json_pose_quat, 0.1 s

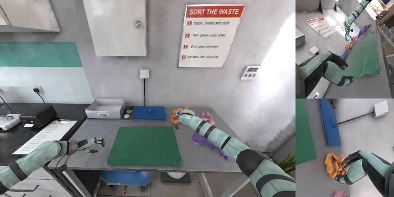R 685 -227 96, 33 -39 -86, 91 36 19, 30, tips 13 18 104, 18 60 105, 4 61 105. L 439 281 90, 27 -34 -90, -56 71 -43, 30, tips 13 -18 104, 18 -61 105, 3 -61 105. Base. Head 2 27. Camera 109 4 599, 87 2 -50, 3 -100 0
{"right": {"position": [0.685, -0.227, 0.096], "rotation": [0.257, 0.564, 0.782, -0.064], "gripper": 0.030, "thumb": [0.013, 0.018, 0.104], "index": [0.018, 0.060, 0.105], "middle": [0.004, 0.061, 0.105]}, "left": {"position": [0.439, 0.281, 0.090], "rotation": [0.074, -0.322, 0.920, -0.209], "gripper": 0.030, "thumb": [0.013, -0.018, 0.104], "index": [0.018, -0.061, 0.105], "middle": [0.003, -0.061, 0.105]}, "base": [0.000, 0.000, 0.000], "head": [0.026, 0.473]}

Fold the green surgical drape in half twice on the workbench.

{"right": {"position": [0.675, -0.197, 0.086], "rotation": [0.120, 0.651, 0.750, -0.014]}, "left": {"middle": [0.003, -0.060, 0.105]}}
